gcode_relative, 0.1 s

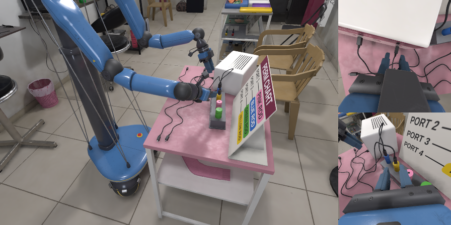R 665 -21 915, 41 78 -46, 89 -46 1, 28. L 605 278 880, 42 -8 -91, -20 -98 0, 28. Base. Camera 784 -852 1478, -30 71 -64, 94 35 -5

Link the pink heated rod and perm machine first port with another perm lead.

T1 G91 G1 X-5.9 Y-7.6 Z-0.8 A-2.8 B0.6 C0.5 S28.1
T2 G91 G1 X-2.4 Y5.2 Z0.2 A0.0 B0.0 C3.1 S28.1
